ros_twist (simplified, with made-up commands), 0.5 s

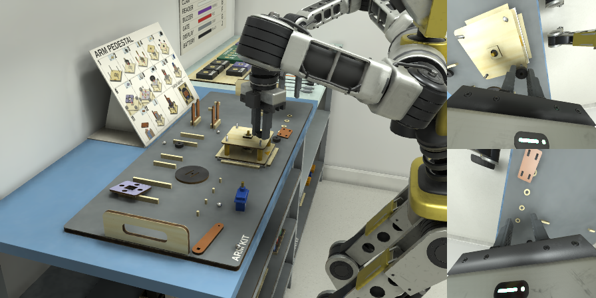R 382 -243 104, 0 0 -100, 84 54 0, 38. L 383 61 102, 0 0 -100, -88 47 0, 23. Base. Camera 97 1110 588, 31 -84 -44, -94 -35 1

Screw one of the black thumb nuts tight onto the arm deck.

right_twist: {linear: {x: 0.000, y: 0.000, z: 0.000}, angular: {x: 0.00, y: 0.00, z: 0.00}}
right_gripper: {position: 0.038}
left_twist: {linear: {x: 0.001, y: 0.000, z: -0.020}, angular: {x: 0.00, y: 0.00, z: 0.00}}
left_gripper: {position: 0.011}
cmd_vel: {linear: {x: 0.000, y: 0.000}, angular: {z: 0.000}}
